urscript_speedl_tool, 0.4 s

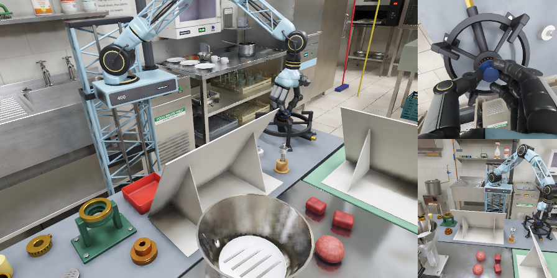R 313 463 1101, -8 100 -3, -91 -8 -40, 31, tips 0 -21 172, 30 17 174, 0 34 178, -30 17 174. Camera 587, -2 48 88, 100 5 0

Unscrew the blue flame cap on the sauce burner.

speedl(in_tool([-0.011, 0.004, -0.002, 0.01, 0.14, -1.85]), a=5)
rq_move(228)
set_thumb([0.000, 0.012, -0.002])
set_index([0.000, -0.011, -0.001])
set_middle([0.000, -0.020, -0.007])
set_ring([0.000, -0.012, -0.002])
